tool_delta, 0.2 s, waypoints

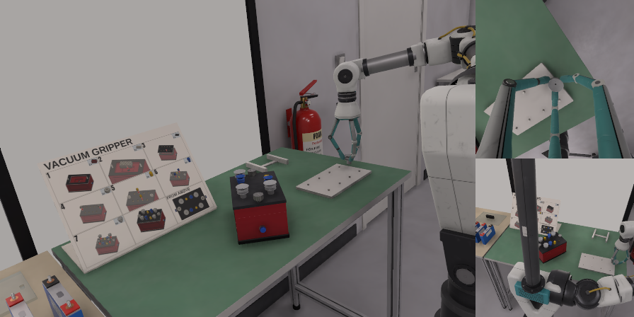R 338 473 1244, 0 100 0, 90 0 -44, 24, tips 0 -18 199, 17 10 199, -15 9 199. Base. Camera 517, -4 33 94, 99 13 0

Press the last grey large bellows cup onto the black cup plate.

R481492473509507497485t500510497i488493496m513492495 B500500500
